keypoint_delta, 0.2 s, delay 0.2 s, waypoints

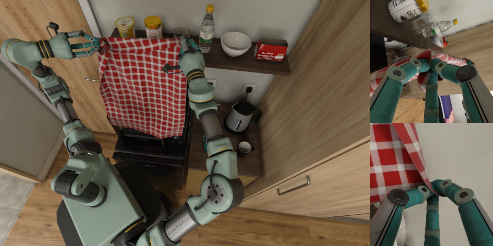R 14 419 591, -22 -12 97, 59 -81 3, 0, tips 0 -2 146, 8 4 149, -5 5 148. L -331 465 634, 84 18 51, 8 -97 21, 1, tips 0 6 147, 6 -7 148, -9 -5 147. Camera 1173, 3 86 51, 100 -3 0

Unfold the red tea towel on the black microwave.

R508521563468533499533445497t500530477i458476456m539475457 L512516554494454525489546505t500467474i462526459m539521462
